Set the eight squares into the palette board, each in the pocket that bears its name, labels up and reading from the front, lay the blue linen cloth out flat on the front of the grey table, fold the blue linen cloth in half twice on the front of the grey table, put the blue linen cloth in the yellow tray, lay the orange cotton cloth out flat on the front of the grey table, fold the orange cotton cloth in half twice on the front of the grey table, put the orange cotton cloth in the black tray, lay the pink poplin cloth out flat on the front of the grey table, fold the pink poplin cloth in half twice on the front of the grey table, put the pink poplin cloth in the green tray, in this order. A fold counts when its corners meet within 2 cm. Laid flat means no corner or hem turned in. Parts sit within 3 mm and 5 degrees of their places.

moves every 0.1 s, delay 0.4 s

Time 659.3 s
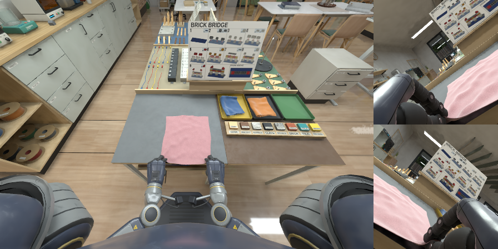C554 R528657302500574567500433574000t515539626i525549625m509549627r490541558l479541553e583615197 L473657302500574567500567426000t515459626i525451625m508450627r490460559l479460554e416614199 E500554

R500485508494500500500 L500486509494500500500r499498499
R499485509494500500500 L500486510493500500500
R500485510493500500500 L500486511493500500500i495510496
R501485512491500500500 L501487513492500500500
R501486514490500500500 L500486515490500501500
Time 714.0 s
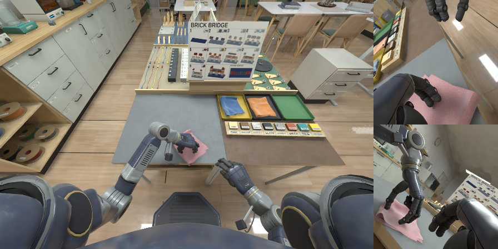C554 R540647289464573558462432563030t515524624i523569625m506569625r490540566l479539559e552600177 L503661316501600501401501486050t515486624i524421625m506420625r490460566l479461559e437635255 E500554

Li501500500
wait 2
L500500500500499500500
L501500501500497500500
L502500502500496500500
L502499503500496500500
L502500503500496500500
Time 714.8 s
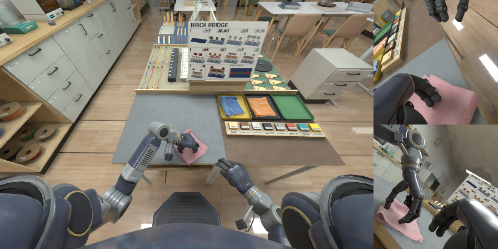C554 R540647290464573558462432563030t515524624i523569625m506569625r490540566l479539559e552600177 L503661316501600501401501486050t515486624i524421625m506420625r490460566l479461559e437635255 E500554

L502500503500495500500
L502500503500495500500
L502499504500495500500
L502499504500495500500
L502499503501495500500
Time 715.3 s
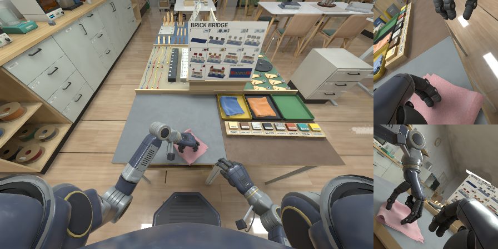C554 R540647290464573558462432563030t515524624i523569625m506569625r490540566l479539559e552600177 L504661318501600500402501479050t515486624i524421625m506420625r490460566l479461559e437635255 E500554

L501499503501496500500
L501499502500497500500
hold
L500500500
hold
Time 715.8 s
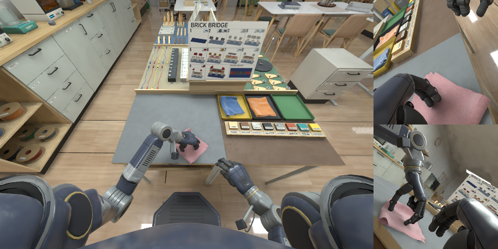C554 R540647290464573558462432563030t515524624i523569625m506569625r490540566l479539559e552600177 L505661320501600501405501470050t515486624i524421625m506420625r490460566l479461559e438635255 E500554

hold
R499501505500499500500t500503500i500498500m500497500
R499501511500497500500t500510500i500490500m500490500e515512507
R500500518500496500500t500504499i500499500m500499499
R500499523500495500500t500501500i500499500m500498500
R499499527500494500500t500502500i500496500m500496500
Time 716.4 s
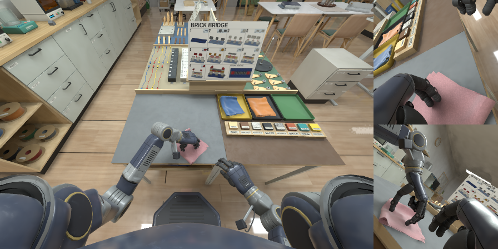C554 R540647290464573558462432563030t515524624i523569625m506569625r490540566l479539559e552600177 L505661321501600500405501468050t515486624i524421625m506420625r490460566l479461559e438635256 E500554

R498498529500494500500t500502501i500497501m500497501e524526527
R496499530501494500500t500503500i500496500m500496500
R495502530501494499500t500503499
R491505529500494499500t501509497i499495498m500495498r500500498l500501498
R487507528500494500500t500502500i500499500m500499500r499500500l500501500
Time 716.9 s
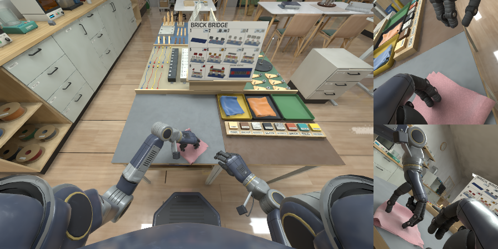C554 R539648300459573555457432559018t515530624i524564625m506563625r490540566l479539559e562611185 L505661321501600501405501468050t515486624i524421625m506420625r490460566l479461559e438635256 E500554

R485509527500495500500t500505499i500497499m500498499r500500499l500500499e501521534
R485509526500495500500t501510497i499495499m500495498r500500497l500500497
R486509523500495500500t500498500i500501500m500501500r500500501l500500501
R488509521500496500500t499493503i501503502m500504502l500500502
R490506515501497499500t499492503i501504501r500500502l500500502
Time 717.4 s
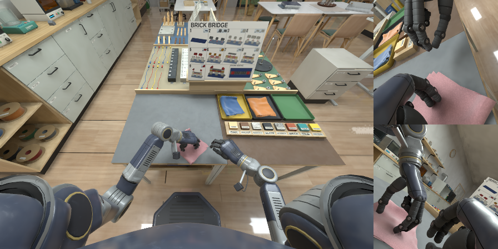C554 R535650317453573550450432553005t516538623i523558624m506557624r490540565l479539558e568625204 L505661321501600500405501468050t515486624i524421625m506420625r490460566l479461559e438635256 E500554

R492503509501498499500r500500501
R495501504500499500500
hold
hold
hold
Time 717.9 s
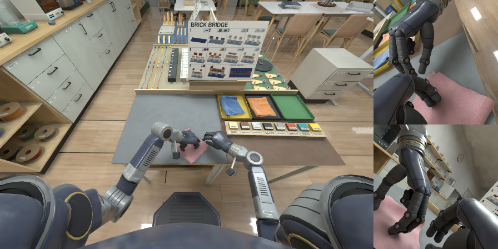C554 R528654329449573546446432549009t515535624i524559625m506559625r490540566l479539559e564633219 L505661321501600500405501468050t515486624i524421625m506420625r490460566l479461559e438635255 E500554

R501501498t500502499m500499499
R501502497t500507499i500498500m500497499r500500499
R502504496t500503500m500497500r500501500
R502505495t500502500i500499500m500499500
R502506495t501508497i499496498m500496498r500500498l500500498
R501507496t500501500i500499500m500499500r500499500l500499500
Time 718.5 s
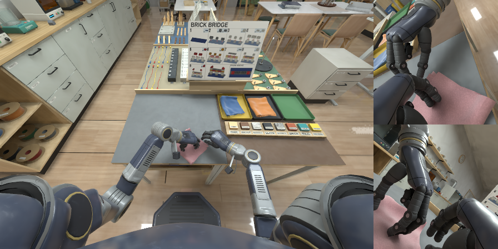C554 R527655330449573545445432548009t515535624i524560625m506559625r490540566l479539559e563634221 L505661321501600500405501468050t515486624i524421625m506420625r490460566l479461559e438635255 E500554

R500507497t500505498i500498499m500497499r500500499l500500499
R500507499t501509497i499496499m499496499r500500497l501501498
R500506499t500495501i500500501m500501501r500500501l500500501
R499504499t500498501i500502501m500501501r500500501
Rt499494502i501501501m500502501r500500502l500500502 L500499500500499500500
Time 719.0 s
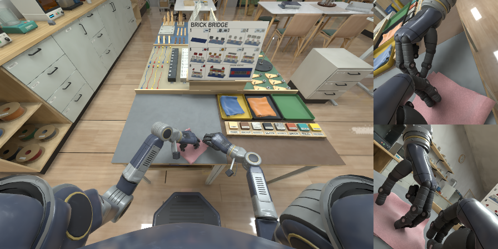C554 R528658328449573545446432548000t516543623i523556624m506555624r490540565l479539558e564633219 L505661321501600500405501468050t515486624i524421625m506420625r490460566l479461559e438635255 E500554

L500500501500498500500
Rt500495501i500499500 L500500502500497500500
Rt500495501 L500500502500497500500
Rt500494502 L500499502501497500500
L501499502501496500500
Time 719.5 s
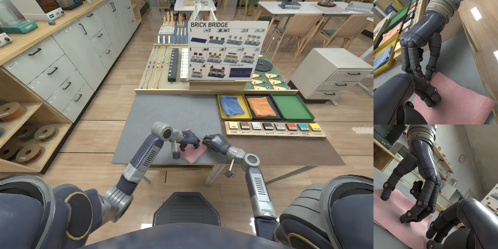C554 R528661328449573545446432548000t515542623i523557625m506555625r490540565l478539559e564633219 L505661321501600500406501467050t515486624i524421625m506420625r490460566l479461559e438635256 E500554

Rt499493502 L501499502500496500500
L500499502500496500500
Rt499493502 L500500502500497500500
Rt499492502 L501500502500497500500
L500499502500497500500
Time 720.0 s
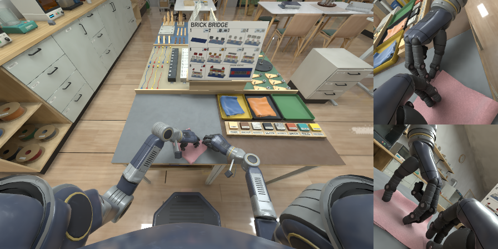C554 R528661328449573545446431548000t515540624i524556625m506556625r490540566l479539559e564633219 L505661322501600501408501461050t515486624i524421625m506420625r490460566l479461559e438635255 E500554

Rt500491502 L500498502500498500500
hold
hold
Rt499491502 L500500499
R501502499t499490502
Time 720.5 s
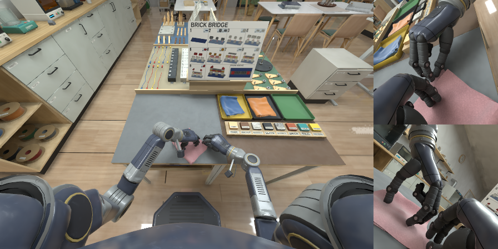C554 R527660328449573545446431548001t515540624i524556625m506556625r490540566l479539559e564633219 L506661324500600500410501456050t515486624i524421625m506420625r490460566l479461559e438635256 E500554

hold
L500501499
Rt499490502 L500502499
Rt499489502 L500502500
hold
L500500500500499500500
L500500501500498500500
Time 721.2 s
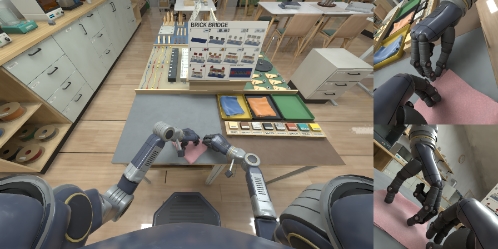C554 R528660328448573546446431548002t515539624i524556625m506556625r490540566l479539559e564633219 L506661324500600500411501455050t515486624i524421625m506420625r490460566l479461559e438635256 E500554

Rt499489503 L500500501500497500500t500499501m500500501
L500501502500497500500
L501501502500497500500i499499500
L500501503500496500500
Rt499488502 L500501503501496500500
